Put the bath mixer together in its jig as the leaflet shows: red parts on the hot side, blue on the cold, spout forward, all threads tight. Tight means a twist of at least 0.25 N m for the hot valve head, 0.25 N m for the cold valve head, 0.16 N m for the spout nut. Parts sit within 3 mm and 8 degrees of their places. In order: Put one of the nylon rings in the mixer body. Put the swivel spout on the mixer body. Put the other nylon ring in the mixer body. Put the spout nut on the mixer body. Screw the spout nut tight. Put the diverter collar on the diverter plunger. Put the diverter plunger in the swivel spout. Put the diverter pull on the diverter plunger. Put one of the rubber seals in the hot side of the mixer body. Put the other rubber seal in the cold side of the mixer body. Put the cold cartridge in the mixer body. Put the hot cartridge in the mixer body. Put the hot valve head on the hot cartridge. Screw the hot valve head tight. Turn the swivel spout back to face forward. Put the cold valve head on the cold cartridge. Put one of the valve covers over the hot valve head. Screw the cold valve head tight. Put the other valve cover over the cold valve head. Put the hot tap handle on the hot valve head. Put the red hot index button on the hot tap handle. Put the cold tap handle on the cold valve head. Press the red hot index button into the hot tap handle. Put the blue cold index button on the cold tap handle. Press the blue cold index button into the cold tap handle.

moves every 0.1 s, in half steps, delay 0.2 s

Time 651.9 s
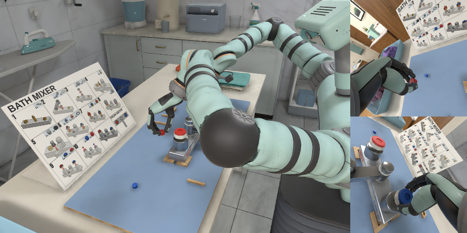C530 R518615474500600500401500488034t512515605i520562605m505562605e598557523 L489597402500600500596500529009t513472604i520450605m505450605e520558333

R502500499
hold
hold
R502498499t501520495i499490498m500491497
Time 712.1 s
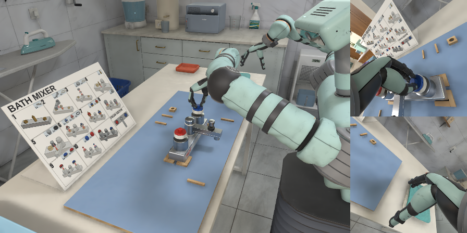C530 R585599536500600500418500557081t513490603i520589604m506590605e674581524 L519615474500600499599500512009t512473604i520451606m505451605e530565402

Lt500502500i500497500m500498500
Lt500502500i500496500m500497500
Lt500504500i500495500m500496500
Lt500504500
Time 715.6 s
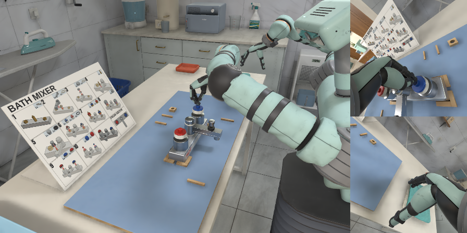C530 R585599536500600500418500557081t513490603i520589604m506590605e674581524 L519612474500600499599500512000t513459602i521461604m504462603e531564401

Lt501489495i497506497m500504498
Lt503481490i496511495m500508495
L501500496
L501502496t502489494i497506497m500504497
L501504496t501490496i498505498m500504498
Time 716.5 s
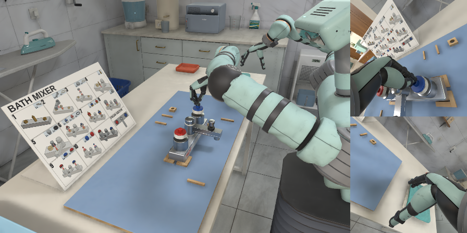C530 R585599536500600500418500557081t513490603i520589604m506590605e674581524 L519613474499600499599501512000t514459602i520460605m505462603e530564401

Lt499493497i497504498m499502499
Lt502483491i496510495m499507496
L499504496t501486493i496509496m499505497
L499506498t502484492m499506496
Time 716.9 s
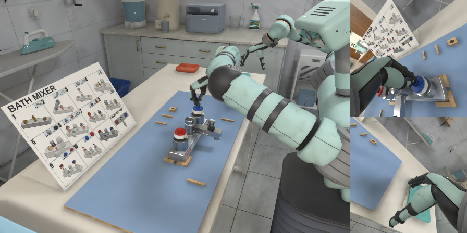C530 R585599536500600500418500557081t513490603i520589604m506590605e674581524 L519613474499600499599501512000t514458602i521459605m505462603e530564402

L501508498t500495498i497503499m500501500
L501506498t503485491i495513494m499507497
Lt502491495i497509496m500501500
L501506496t501495498i498506497m500499501
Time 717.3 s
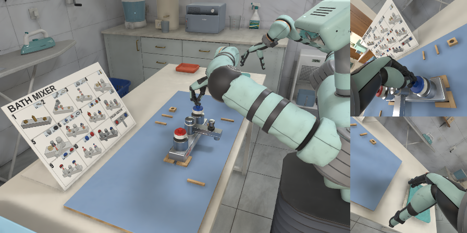C530 R585599536500600500418500557081t513490603i520589604m506590605e674581524 L519614474499600500599501512000t513454601i520459605m504466601e530565402

Lt501499500i498503499m500496502
Lt501496498i498505498m500498501
Lt502491495i497508496m500501499
L501508498t502492496i497508496m500501500
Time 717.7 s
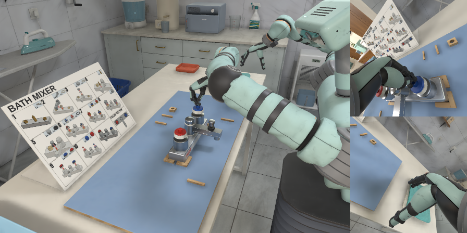C530 R585599536500600500418500557081t513490603i520589604m506590605e674581524 L519614474499600500599501512000t513455601i521460605m504466601e530565402

Lt501494497i497506497m500499501
L501510498t502486492i496509495m500503498
L498510499i496510495m500504498
Lt503486492
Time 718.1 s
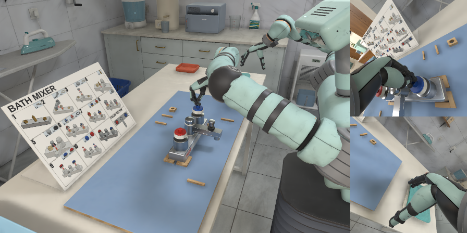C530 R585599536500600500418500557081t513490603i520589604m506590605e674581524 L519614474499600500599501512000t513454600i520460604m504466600e531565402

hold
Li498509496m500502499
hold
hold
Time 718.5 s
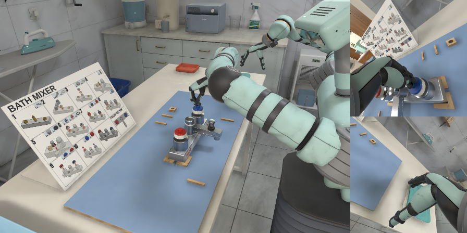C530 R585599536500600500418500557081t513490603i520589604m506590605e674581524 L519615475499600499599501512000t511452600i517463603m504468599e531566402

L502502494
L502498494i497508496
L502496494
L502492494t503488493i497507496m500502499
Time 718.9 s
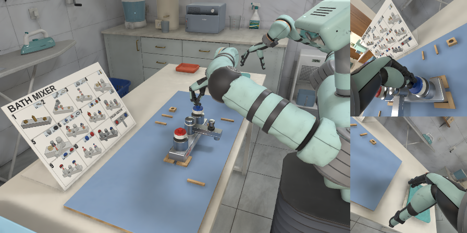C530 R585599536500600500418500557081t513490603i520589604m506590605e674581524 L519615475500600499599501512000t512452600i519463604m504468599e531565402

L502488492t503489493
L502482492t503489494i497507497m500502499
L504480495t503489493m500503498
L504482495t501500500i497502499m500498502
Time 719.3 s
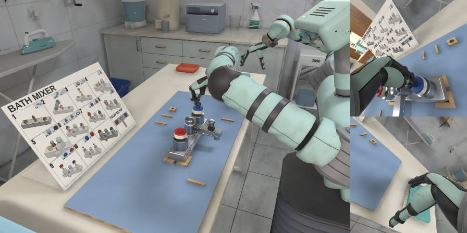C530 R585599536500600500418500557081t513490603i520589604m506590605e674581524 L519614474500600499599500512000t513451599i520464603m504467600e531564402

hold
hold
Lt503491495i497508496m500500499
Lt503490495
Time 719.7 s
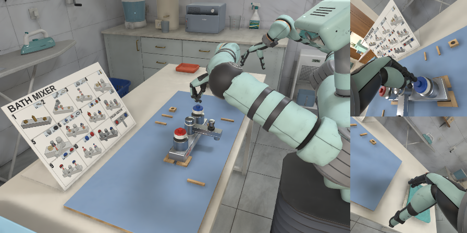C530 R585599536500600500418500557081t513490603i520589604m506590605e674581524 L519611473500600499599501512000t512454600i520461605m504467601e531562401

hold
Lt503494497i500503499
Lt517487494i504481504m501490506
Lt529481487i507452501m501458512
Lt535475478i505433486m501424500
Lt532472470i500434473m499421482
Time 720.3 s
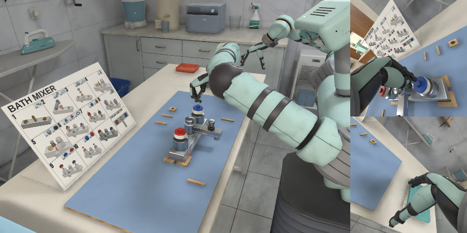C530 R585599536500600500418500557081t513490603i520589604m506590605e674581524 L519611474500600499599500512000t513451600i521457606m504465601e531562401

Lt508474470i497464478m498450478
Lt503484480i497485487m499477482
Lt499493492i497496496m499496496
Lt500503502i494511509m499515510
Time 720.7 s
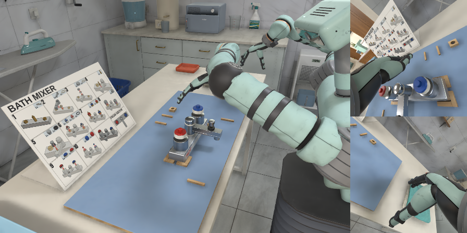C530 R585599536500600500418500557081t513490603i520589604m506590605e674581524 L519611474500600499599500512025t550421571i524386588m504380595e531562401

Lt496516510i492541521m499557515
Lt488528511i493566519m501581488
Lt478536504i497559508m502566465
Lt476533495i500535499m503531464
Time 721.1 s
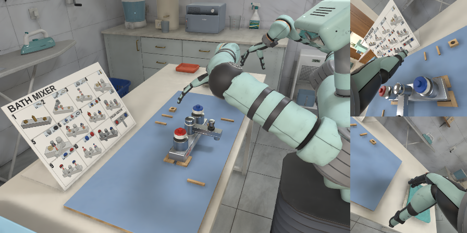C530 R585599536500600500418500557081t513490603i520589604m506590605e674581524 L519611474500600499599500512009t548419568i517398598m503397603e531562401

Lt483523496i500513498
Lt491511497i500505499m500502494
Lt495503498i500503499m500501495
L503498497t497502498m500500495
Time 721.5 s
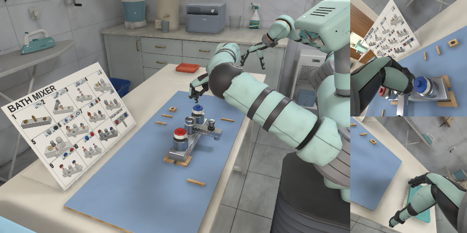C530 R585599536500600500418500557081t513490603i520589604m506590605e674581524 L519611474500600499599500512000t524457570i514455606m505463568e531562401

L507500498i500503499
L509502498e498514506
L509504498
L507502498
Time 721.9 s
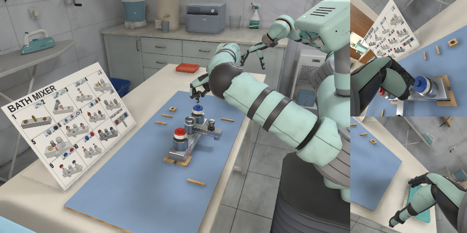C530 R585599536500600500418500557081t513490603i520589604m506590605e674581524 L520611474500600499599500512000t518462568i514460605m505463562e531563402

L505498497i500499500
hold
hold
Li500499500
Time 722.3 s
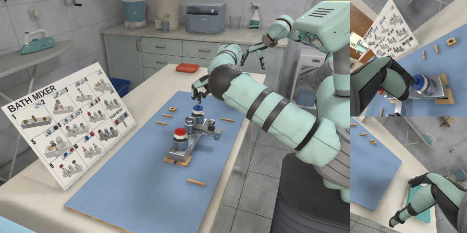C530 R585599536500600500418500557081t513490603i520589604m506590605e674581524 L521612474500600499599500512000t518463568i515461604m505463562e531564402

L499498498i500499500
L497498497i500499500
L497498497i500499500
L495498496
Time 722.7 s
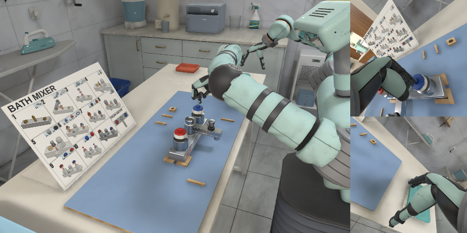C530 R585599536500600500418500557081t513490603i520589604m506590605e674581524 L521612474500600499599500512000t518463568i515462604m505463562e531564402

Li500499500
L499500498
Li500499500
hold
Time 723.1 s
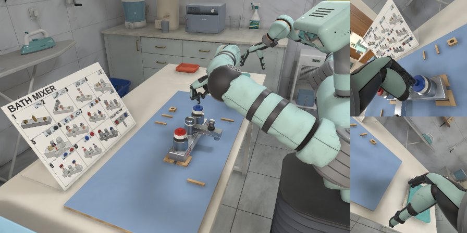C530 R585599536500600500418500557081t513490603i520589604m506590605e674581524 L520612474500600499599500512000t518463568i515462604m505463562e530564402

Li499498501
hold
L501498496
hold
L501502496
L501504496
L499504496
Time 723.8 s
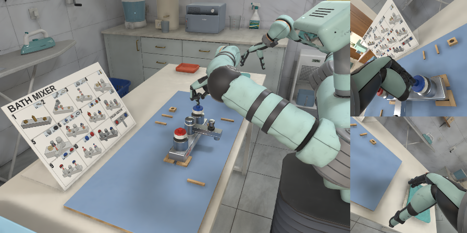C530 R585599536500600500418500557081t513490603i520589604m506590605e674581524 L520613474500600499599500512000t518463568i515461604m505463562e530565402

L499506496
Li500498501
hold
hold
L503508497i499496501
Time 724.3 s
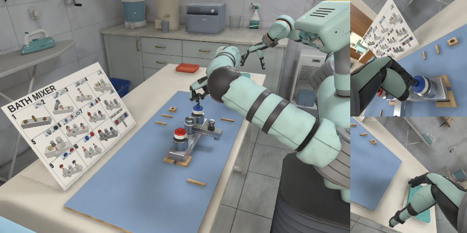C530 R585599536500600500418500557081t513490603i520589604m506590605e674581524 L519613474499600500599501512000t518463568i515462604m505463562e530565401

L502510499
L502512499
Li499497501
Li499496502
L502514499
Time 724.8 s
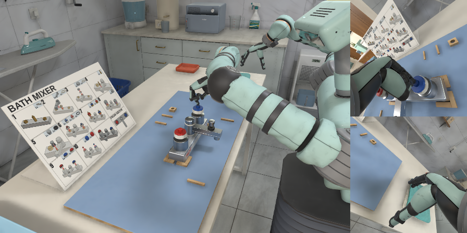C530 R585599536500600500418500557081t513490603i520589604m506590605e674581524 L519613474499600500599501512000t518462568i515462603m505463562e530565401

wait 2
Li499495502
L500514500i499494502
L499516502i499493502
L499516502i498491503
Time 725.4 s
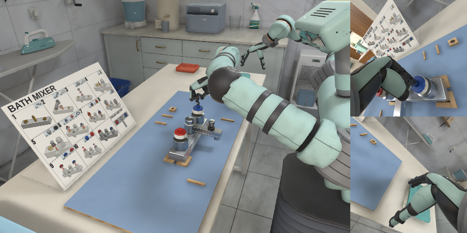C530 R585599536500600500418500557081t513490603i520589604m506590605e674581525 L519613474499600500599501512000t518462568i515463604m505463562e530565402

Li498492502
hold
hold
L500510500
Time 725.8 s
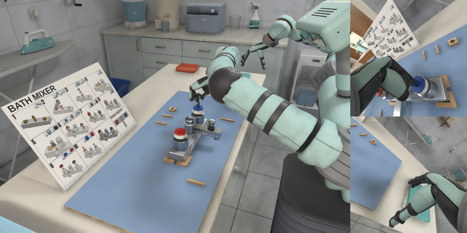C530 R585599535500600500418500557081t513490603i520589604m506590605e674581525 L519614474499600500599501512000t518463568i515463603m505463562e530566402

L501506498i498491503
L501500498i498490503
L503496497
L501488496i498489503
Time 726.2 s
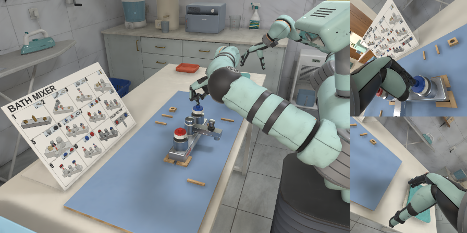C530 R585599536500600500418500557081t513490603i520589604m506590605e674581525 L519613474499600499599501512000t518463568i515462604m505463562e530566402

L502480494
L504482495i500502499
Li501506498
hold
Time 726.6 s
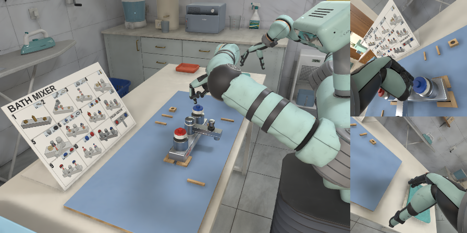C530 R585599536500600500418500557081t513490603i520589604m506590605e674581525 L519611474500600499599500512000t518462568i513452607m505463562e530564401

Li500502500
hold
Li500502500
Lt500500502i500499500m500500501
Lt499502515i500487503m499500510
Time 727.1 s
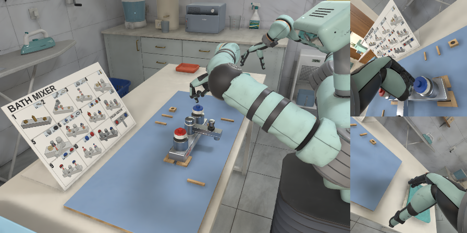C530 R585599536500600500418500557081t513490603i520589604m506590605e674581524 L519611474500600499599500512000t518462568i514457605m505463562e531563401

Lt497517532i501469503m499491527
Lt496536533i503463501m499467539
Lt496544520i504470498m501450531
Lt498529506i505482497m501457514
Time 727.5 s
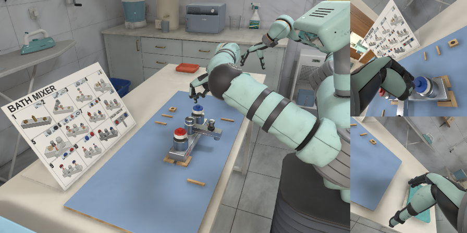C530 R585599536500600500418500557081t513490603i520589604m506590605e674581524 L519611474500600499599500512000t517465584i514446608m504463575e531563401

Lt499517498i503488497
Li502492497m501491499
hold
Lt500495501i501501500m500503500
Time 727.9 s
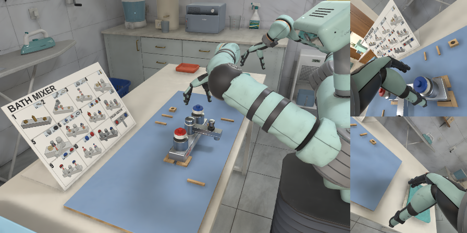C530 R585599536500600500418500557081t513490603i520589604m506590605e674581524 L519611474500600499599500512078t513506604i519417606m505413606e531563401

L501500496t500488501i500507500m500510500
L501502496t500485501i500509500m500512500
L501502498t500488500i500507499m500512500
L502502499t500489500i500508499m500512500
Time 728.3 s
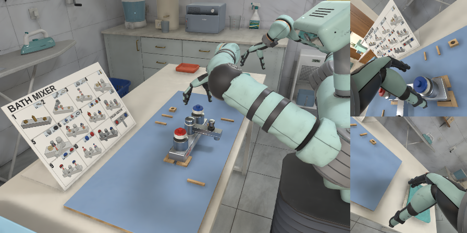C530 R585599536500600500418500557081t513490603i520589604m506590605e674581524 L519611473500600499599500512070t513501605i520420607m505417605e530563401

L503502497t500488500i500509500m500512500
L501502496t500488500i500511500m500512500
L501502498t500490500i500511500m500512500
L502502499t500497500m500505500
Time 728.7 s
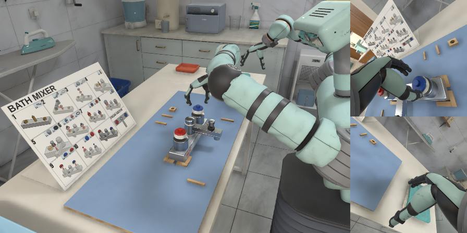C530 R585599536500600500418500557081t513490603i520589604m506590605e674581524 L519612474500600499599500512046t513489605i520429606m505431605e530564401

Lt500497500i500506500m500505500
Lt500497499i500503499m500502499
L501500496t501489497i500506498m500506498
L502502494t500498500i500501500m500501500
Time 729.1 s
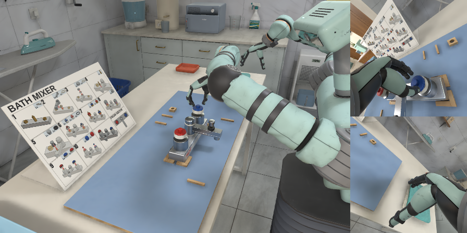C530 R585599536500600500418500557081t513490603i520589604m506590605e674581524 L519613474500600499599500512028t513481605i520440606m505441605e530564402

L501504496t500494499i500503500m500503500
L503504497t499504501i500499501m500498501
L503504497
L501504496
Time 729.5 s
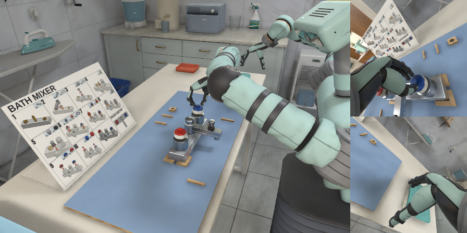C530 R585599536500600500418500557081t513490603i520589604m506590605e674581524 L519614474500600499599500512017t513474604i520445605m505445605e530565402

hold
hold
L499498498t500498500i500503500m500503500
L498496499t500495500i500505500m500505500
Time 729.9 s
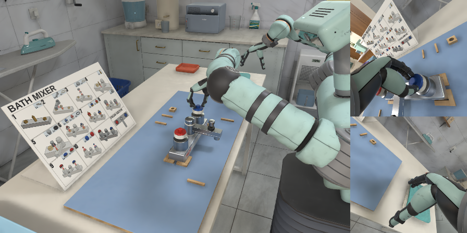C530 R585599536500600500418500557081t513490603i520589604m506590605e674581524 L520615473500600499599501512022t512478604i520444605m505443605e530565402

Li500505500m500505500
Lt500496500i500505500m500505500
Lt500501500i500505500m500505500
Li500505500m500505500
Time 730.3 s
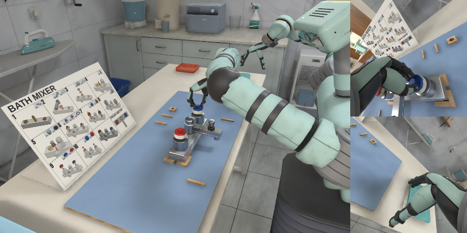C530 R585599536500600500418500557081t513490603i520589604m506590605e674581524 L519615474500600499599500512014t513475604i520448605m505447605e530566402

Lt500498500i500501500m500501500
L501498496t501493499i500502499m500502499
Li499502498m500502498
Lt501493498i499505498m500504498
hold
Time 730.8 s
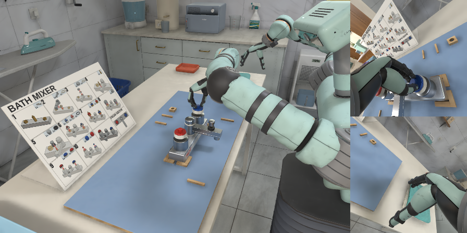C530 R585599536500600500418500557081t513490603i520589604m506590605e674581524 L519615474500600499599500512011t513474605i520451606m506450606e530565402

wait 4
L501496496
L501494496
hold
hold
Lt500495499i500503499m499502499
Lt500498500i500501500m500501500
L501496498t500501500i500499500m500499500
Lt500501500i500499500m500498500
Lt500502500i500498500m500498500
Lt500502500i500497500m500497500
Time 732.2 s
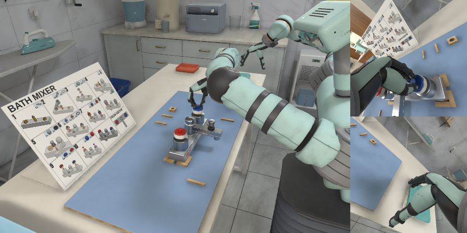C530 R585599536500600500418500557081t513490603i520589604m506590605e674581524 L519615474500600499599500512012t513475605i520451605m506450605e530565402

L501498496t500505500i500492500m500493500
Lt500509500i500488500m500489500
Lt500506500
hold
hold
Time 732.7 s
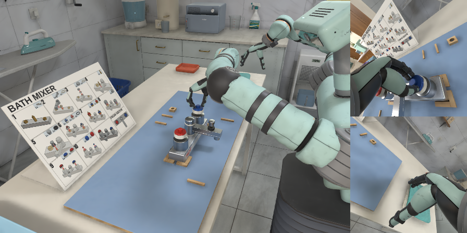C530 R585599536500600500418500557081t513490603i520589604m506590605e674581524 L519615474500600499599500512025t512480605i520443605m506443605e530565402

hold
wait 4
L503476497
L503454497
L499448489
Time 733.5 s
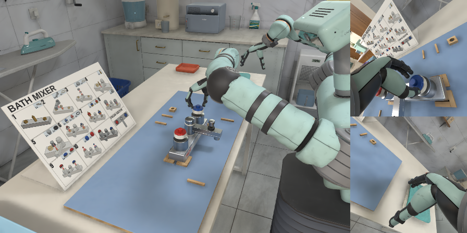C530 R585599536500600500418500557081t513490603i520589604m506590605e674581524 L519615474500600499599500512033t512484605i520437605m506438605e530564401

L495454480t500502500i500499500m500498500
L490462462t500507500i500493500m500493500
L484470447t500502500i500499500m500499500e476486455
L479476436t500505500i500495500m500495500
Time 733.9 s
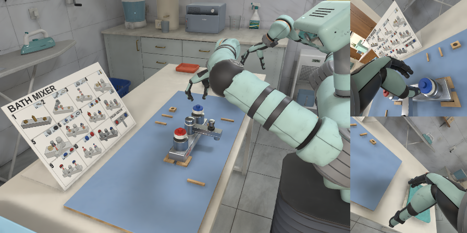C530 R585599536500600500418500557081t513490603i520589604m506590605e674581524 L519606472500600499599500512034t512484605i520437605m506437605e531560399

L476480426t500502500i500499500m500499500
L475484424t500507500i500493500m500493500
L475484422t500502500i500498500m500498500
L473484421t501506500i500494500m500494500e475502428
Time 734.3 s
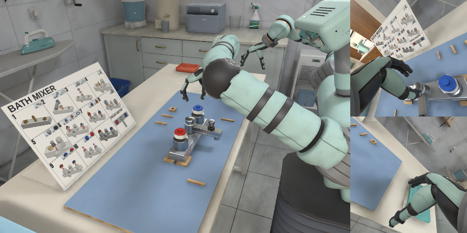C530 R585599536500600500418500557081t513490603i520589604m506590605e674581524 L513600456499600500599501512045t512489605i520432606m506432605e523554382

L472484419t501510500i500490500m500490500
L470486416498498499500t500515500i500485500m500485500
L471488414498496499500t500515498i499487499m500486500
L474492411i499492498
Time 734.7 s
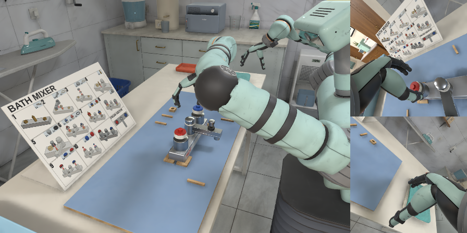C530 R585599536500600500418500557081t513490603i520589604m506590605e674581524 L508598442499600500599501512059t513496605i521425606m506425606e520554369

L473496407501496498500t500505499e494516415
L471494406
L471492406498496499500
L471492406498494499500
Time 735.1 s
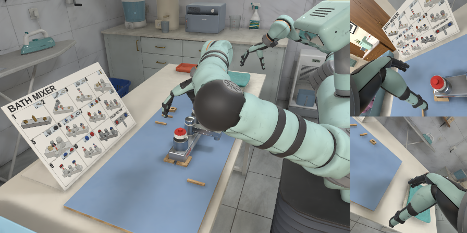C530 R585599536500600500418500557081t513490603i520589604m506590605e675581524 L502596423500600500599500514080t513511603i520412605m506411606e519555350

L471492414
L482494447
hold
hold
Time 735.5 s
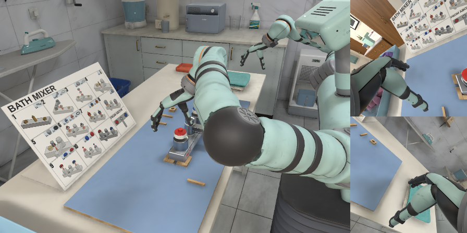C530 R585599536500600500418500557081t513490603i520589604m506590605e675581524 L495595403500600500599500517080t513511603i520413605m506411606e522558331

L502498501
hold
hold
hold
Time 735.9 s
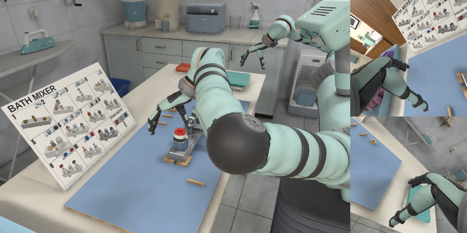C530 R585599536500600500418500557081t513490603i520589604m506590605e675581524 L495595401500600500599500517080t513511603i520413605m506411606e522558329

hold
hold
hold
hold
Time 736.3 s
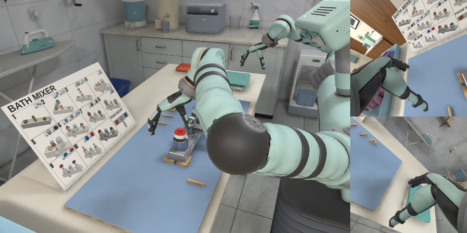C530 R585599536500600500418500557081t513490603i520589604m506590605e675581524 L495595401500600500599500517080t513511603i520413605m506411606e522558329

hold
hold
hold
hold
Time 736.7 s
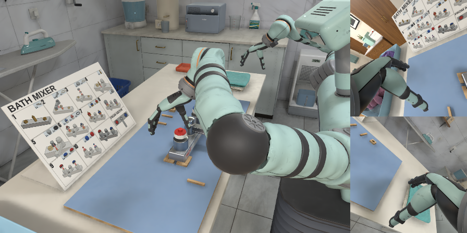C530 R585599536500600500418500557081t513490603i520589604m506590605e675581524 L495595401500600500599500517080t513511603i520413605m506411606e522558329

hold
hold
hold
hold
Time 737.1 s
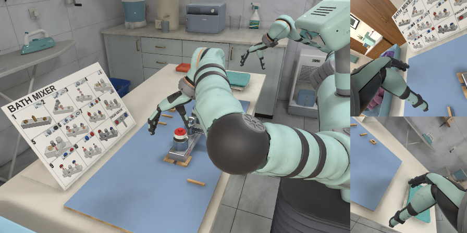C530 R585599536500600500418500557081t513490603i520589604m506590605e675581524 L495595401500600500599500517080t513511603i520413605m506411606e522558329

done
